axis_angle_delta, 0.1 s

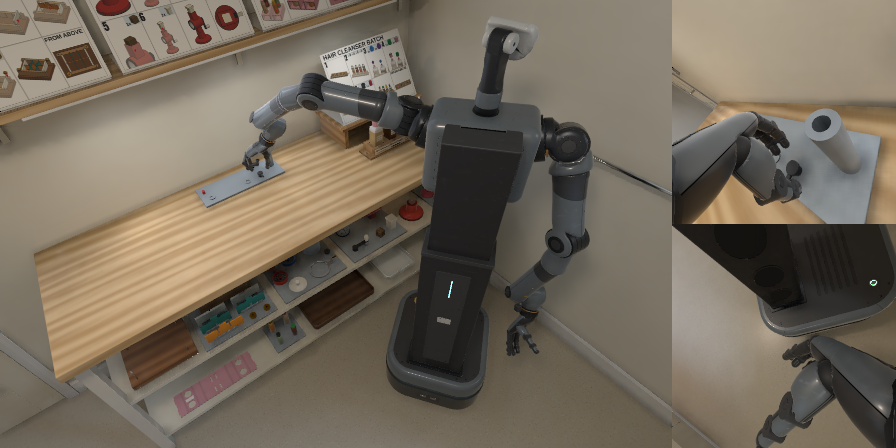R -119 -298 467, -80 -39 -46, 23 52 -82, 96, tips 17 -13 122, 29 106 123, 6 107 125, -18 107 121. L 162 835 919, 0 0 -100, 32 -95 0, 48, tips 17 -15 124, 27 -79 124, 6 -79 124, -13 -40 67. Base. Camera -986 27 1896, 65 28 -70, 32 -94 -8

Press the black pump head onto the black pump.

right position: 0.0 0.0 0.0; thumb: 0.0 0.0 0.0
left position: -0.1 0.1 -1.2; gripper: 4.1; thumb: 0.0 -0.7 0.0; index: 0.0 0.3 0.0; middle: 0.0 0.3 0.0; ring: 0.0 0.0 0.0
base: 0.0 0.0 0.0
